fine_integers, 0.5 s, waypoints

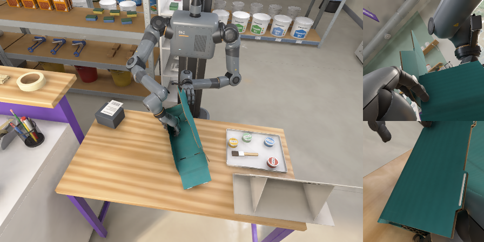R 616 -67 833, 1 -14 -99, -5 99 -14, 29, tips 21 40 120, 27 83 125, 6 86 126, -16 88 121. L 485 10 917, 80 13 -59, -57 -15 -81, 67, tips 17 -3 124, 26 -79 125, 6 -94 125, -16 -90 121. Base. Camera 1391 75 1752, -68 -6 -73, -13 99 3
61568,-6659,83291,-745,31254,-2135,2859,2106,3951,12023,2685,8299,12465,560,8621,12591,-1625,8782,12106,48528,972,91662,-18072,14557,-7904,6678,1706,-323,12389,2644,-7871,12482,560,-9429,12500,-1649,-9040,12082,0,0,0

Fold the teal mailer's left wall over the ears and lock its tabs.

61603,-6491,82878,-734,31124,-2597,2939,2166,4343,11900,2722,8942,12458,560,8850,12602,-1638,8720,12096,49138,622,90990,-18333,15501,-7494,5650,1709,-201,12388,2849,-10010,12297,560,-5975,11766,-1693,-9012,12083,40,0,3
